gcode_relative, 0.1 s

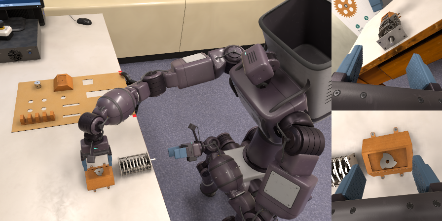R 870 16 869, 0 31 -95, 100 -1 0, 80. L 554 8 820, 100 -1 1, 0 -68 -74, 75. Camera 869 633 1734, -27 -67 -69, -95 30 8

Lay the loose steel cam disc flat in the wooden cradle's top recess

T1 G91 G1 X-0.3 Y-3.6 Z12.3 A0.0 B0.0 C0.0 S80.0
